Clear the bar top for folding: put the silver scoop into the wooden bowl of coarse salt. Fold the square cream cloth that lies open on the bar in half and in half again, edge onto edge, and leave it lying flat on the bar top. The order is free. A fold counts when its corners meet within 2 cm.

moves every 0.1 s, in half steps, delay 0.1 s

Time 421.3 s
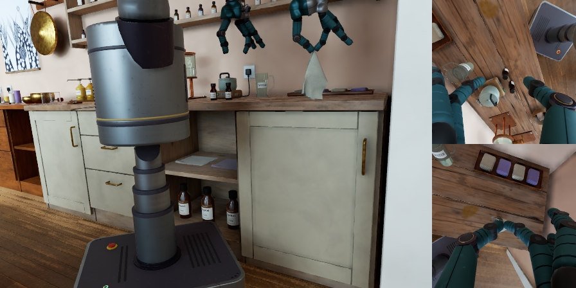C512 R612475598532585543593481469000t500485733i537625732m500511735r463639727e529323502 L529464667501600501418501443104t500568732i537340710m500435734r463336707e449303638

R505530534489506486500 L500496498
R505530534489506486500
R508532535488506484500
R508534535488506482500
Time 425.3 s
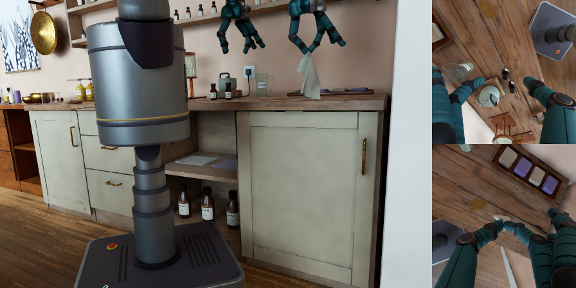C512 R606472603515590540599485497000t500485733i537624732m500511735r463639727e532326504 L529464667501600500418501443104t500568732i537340710m500435734r463336707e449303638

R474460467511472522500
R472464467513474522500
R473466469515476521500
R473470471515478519500
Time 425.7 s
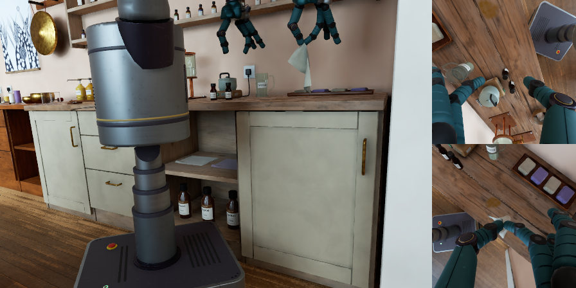C512 R600464597494588547599499515000t500485733i537624732m500511734r463639727e537332487 L529464667501600500418501443104t500568732i537340710m500435734r463336707e449303638

R478476476512482516500
R484484483507488511500
R492490492504494507500
R495496495
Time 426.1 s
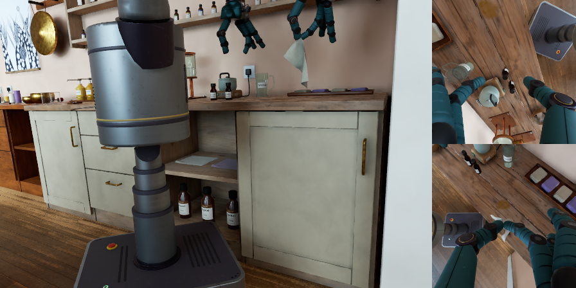C512 R596460593481584551596506527000t500485733i537624732m500510734r463639727e540337479 L529464667501600501418501443104t500568732i537340710m500435734r463336707e449303638

hold
hold
hold
hold
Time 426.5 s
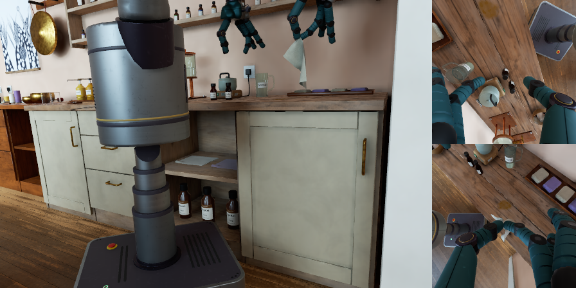C512 R596460592480584551596507527000t500485733i537624732m500510734r463639727e540338478 L529464667501600501418501443104t500568732i537340710m500435734r463336707e449303638

hold
hold
hold
hold
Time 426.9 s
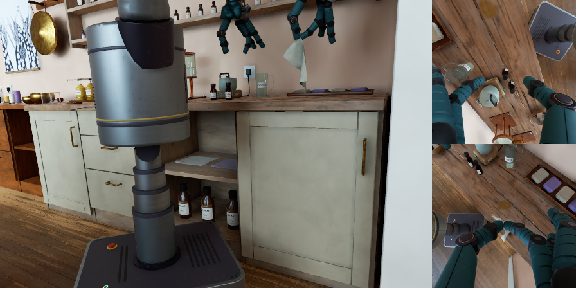C512 R596460592480584551596507527000t500485733i537624732m500510734r463639727e540338479 L529464667501600501418501443104t500568732i537340710m500435734r463336707e449303638

hold
hold
hold
hold
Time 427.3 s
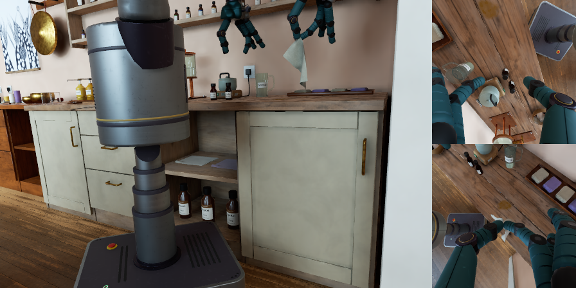C512 R596460592480584551596507527000t500485733i537624732m500510734r463639727e541338479 L529464667501600501418501443104t500568732i537340710m500435734r463336707e449303638

hold
hold
hold
hold
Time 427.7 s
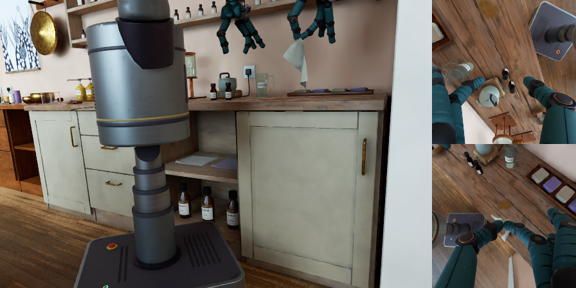C512 R596460592480584551596507527000t500485733i537624732m500510734r463639727e540338479 L529464667501600501418501443104t500568732i537340710m500435734r463336707e449303638

hold
hold
hold
hold
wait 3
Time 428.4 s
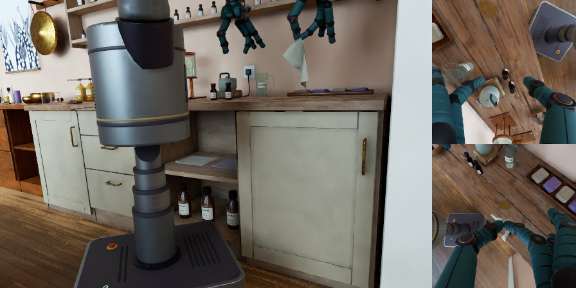C512 R596460592480584551596507527000t500485733i537624732m500510734r463639727e540338479 L529464667501600501418501443104t500568732i537340710m500435734r463336707e449303638

hold
hold
hold
hold
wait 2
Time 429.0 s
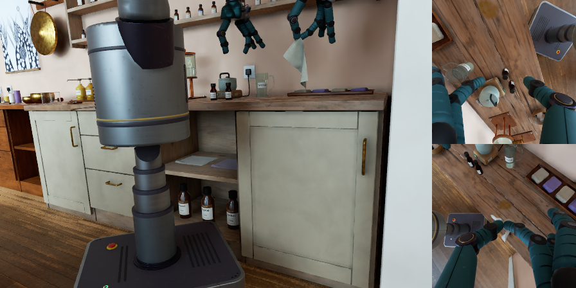C512 R596460592480584551596507527000t500485733i537624732m500510734r463639727e540338479 L529464667501600501418501443104t500568732i537340710m500435734r463336707e449303638

hold
hold
hold
hold
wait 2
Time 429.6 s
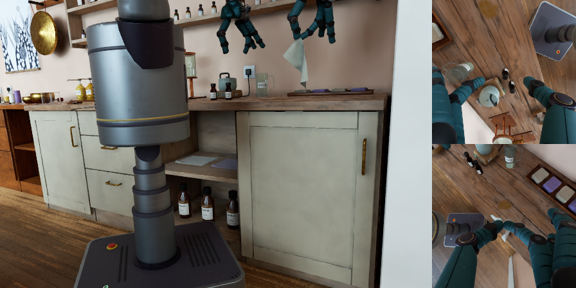C512 R596460592480584551596507527000t500485733i537624732m500510734r463639727e540338479 L529464667501600501418501443104t500568732i537340710m500435734r463336707e449303638

hold
hold
hold
hold
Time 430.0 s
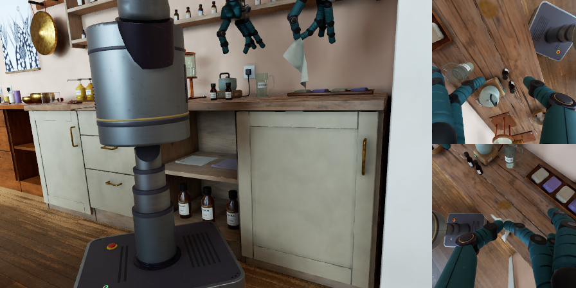C512 R596460592480584551596507527000t500485733i537624732m500511734r463639727e540338479 L529464667501600501418501443104t500568732i537340710m500435734r463336707e449303638

hold
hold
hold
hold
hold
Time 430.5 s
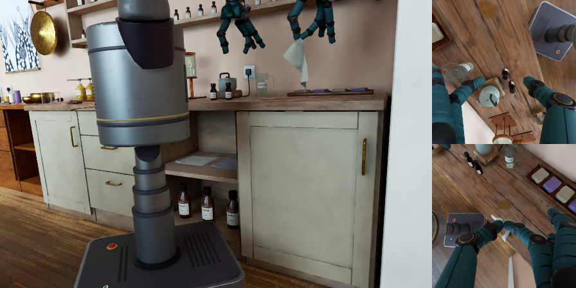C512 R596460592480584551596507527000t500485733i537624732m500511734r463639727e541338479 L529464667501600501418501443104t500568732i537340710m500435734r463336707e449303638

hold
hold
hold
hold
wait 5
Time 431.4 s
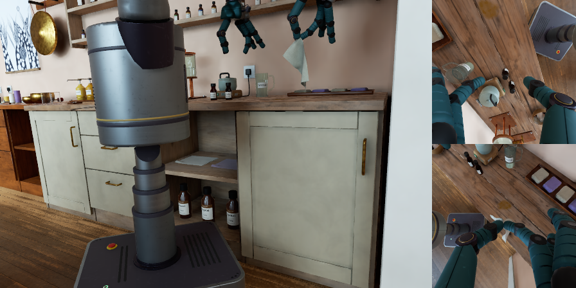C512 R596460592480584551596507527000t500485733i537624732m500511734r463639727e541338479 L529464667501600501418501443104t500568732i537340710m500435734r463336707e449303638

hold
hold
hold
hold
hold
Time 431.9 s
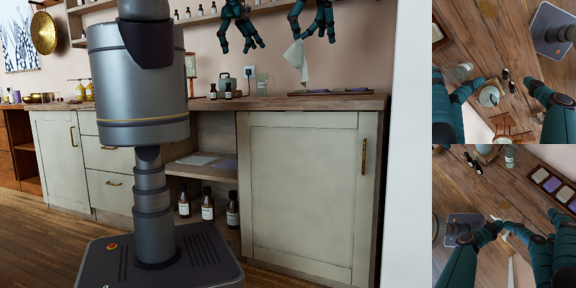C512 R596460592480584551596507527000t500485733i537624732m500511734r463639727e541338479 L529464667501600501418501443104t500568732i537340710m500435734r463336707e449303638

hold
hold
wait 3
R500498500
R512508508500500498500
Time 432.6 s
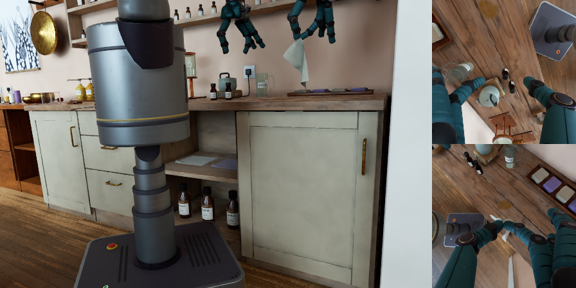C512 R596460592480584551596507527000t500485733i537624732m500511734r463639727e541338479 L529464667501600501418501443104t500568732i537340710m500435734r463336707e449303638

R524520517497502495500
R529530522493504495500
R532530524493504495500
R532530524494504493500
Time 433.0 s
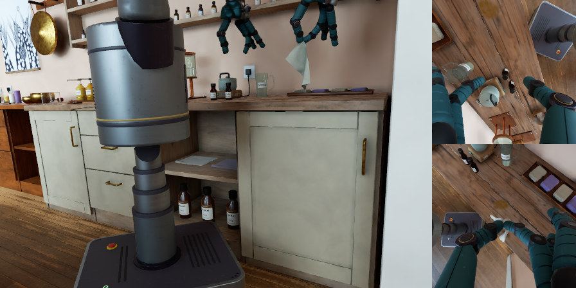C512 R602465597482586548597506525000t500485733i537624732m500511734r463639727e545342486 L529464667501600501418501443104t500568732i537340710m500435734r463336707e449303638

R531530522494504491500
R531530520494506491500
R529532520494506491500
R531534520494504493500
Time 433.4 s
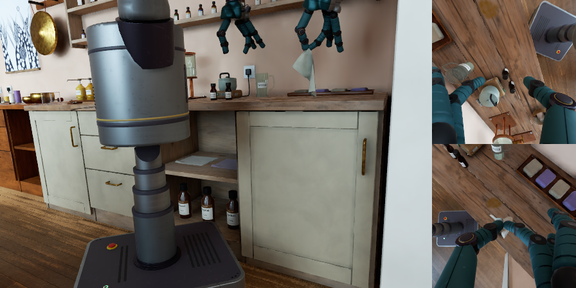C512 R608472601486588545597504523000t500485733i537624732m500511734r463639727e548345492 L529464667501600501418501443104t500568732i537340710m500435734r463336707e449303638

R531534520494504493500
R531534518496506491500
R529534518496506491500
R529532518494504491500
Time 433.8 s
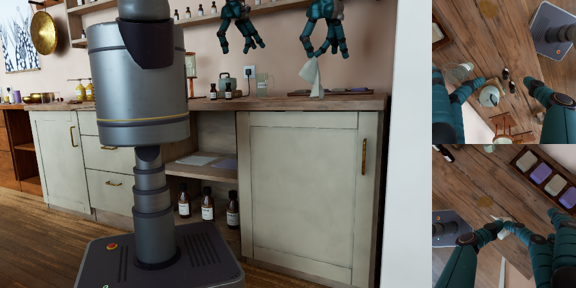C512 R617481606491591541598501519000t500485733i537624732m500511734r463639727e552352502 L529464667501600501418501443104t500568732i537340710m500435734r463336707e449303638

R529530520494504491500
R526528517496506491500
R519522512496504493500
R511510504
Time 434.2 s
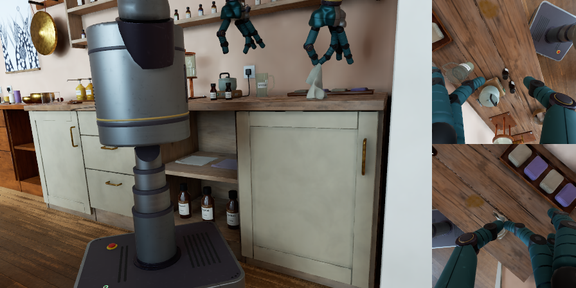C512 R623488611496592538599498517000t500485733i537624732m500511734r463639727e553357510 L529464667501600501418501443104t500568732i537340710m500435734r463336707e449303638

hold
hold
hold
hold
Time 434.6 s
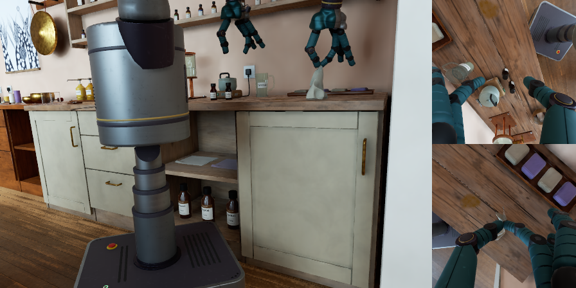C512 R624489611497593538599496516000t500485733i537624732m500511734r463639727e553356511 L529464667501600501418501443104t500568732i537340710m500435734r463336707e449303638

hold
hold
R497496497
hold
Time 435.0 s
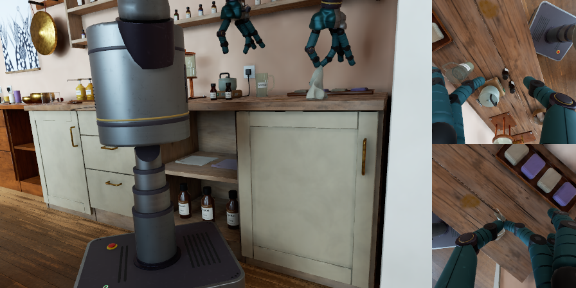C512 R624489611497593538599496516000t500485733i537624732m500511734r463639727e553356511 L529464668501600500418501443104t500568732i537340710m500435734r463336707e449303638

hold
hold
hold
hold
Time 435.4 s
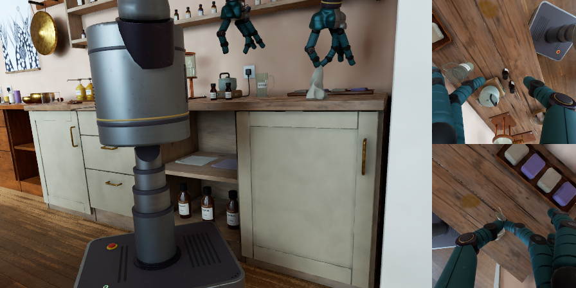C512 R624489611497593538599496516000t500485733i537624732m500511734r463639727e553356511 L529464667501600500418501443104t500568732i537340710m500435734r463336707e449303638

hold
hold
hold
hold
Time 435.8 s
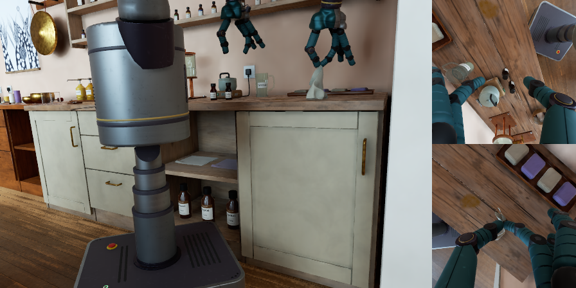C512 R624489611497593538599496516000t500485733i537624732m500511734r463639727e553356511 L529464667501600500418501443104t500568732i537340710m500435734r463336707e449303638

hold
hold
hold
hold
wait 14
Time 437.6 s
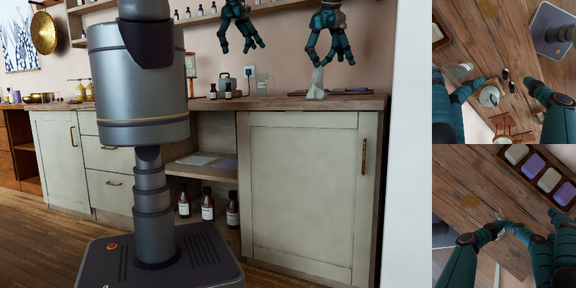C512 R624489611497593538599496516000t500485733i537624732m500511734r463639727e553356511 L529464667501600500418501443104t500568732i537340710m500435734r463336707e449303638

hold
hold
hold
hold
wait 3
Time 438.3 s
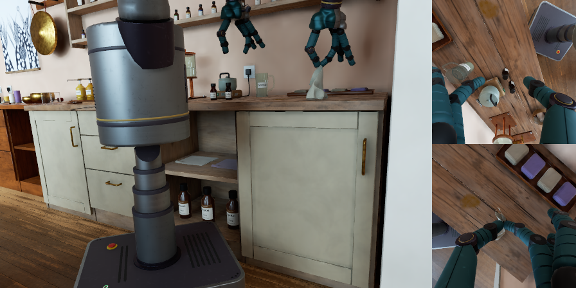C512 R624489611497593538599496516000t500485733i537624732m500511734r463639727e553356511 L529464667501600500418501443104t500568732i537340710m500435734r463336707e449303638

hold
hold
hold
hold
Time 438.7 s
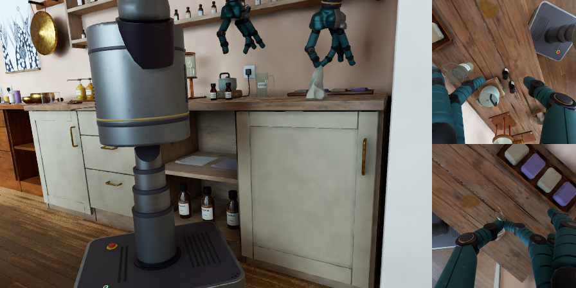C512 R624489611497593538599496516000t500485733i537624732m500511734r463639727e553356511 L529464667501600500418501443104t500568732i537340710m500435734r463336707e449303638

hold
hold
hold
hold
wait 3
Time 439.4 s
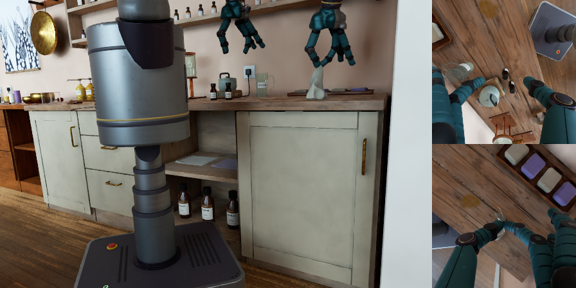C512 R624489611497593538599496516000t500485733i537624732m500511734r463639727e553356511 L529464667501600500418501443104t500568732i537340710m500435734r463336707e449303638

hold
hold
hold
hold
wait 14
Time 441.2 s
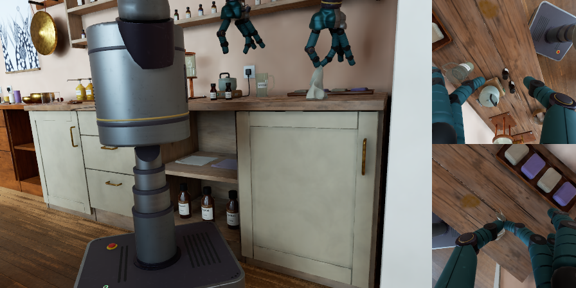C512 R624489611497593538599496516000t500485733i537624732m500511734r463639727e553356511 L529464667501600500418501443104t500568732i537340710m500435734r463336707e449303638

hold
hold
hold
hold
hold
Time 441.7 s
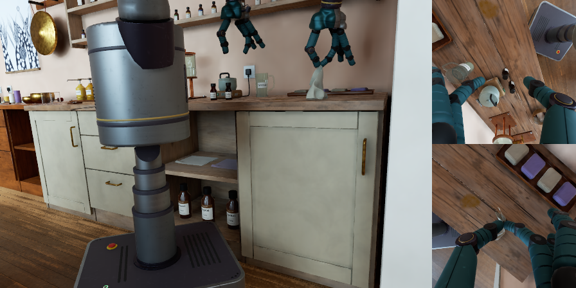C512 R624489611497593538599496516000t500485733i537624732m500511734r463639727e553356511 L529464667501600500418501443104t500568732i537340710m500435734r463336707e449303638

hold
R509510504498502498500
R519526512494504499500
R524534517491504498500
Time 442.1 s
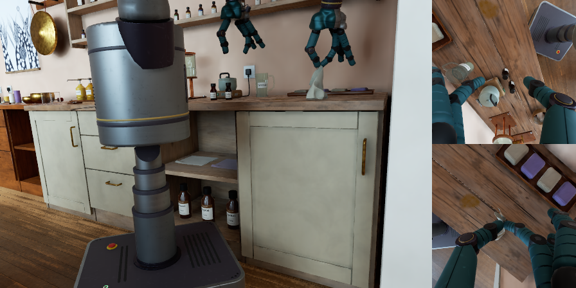C512 R625491612498593536599496516000t500485733i537624732m500511734r463639727e554359515 L529464667501600501418501443104t500568732i537340710m500435734r463336707e449303638

R529534518491506496500
R526532517491506496500
R526532515493506495500
R526532517492506493500
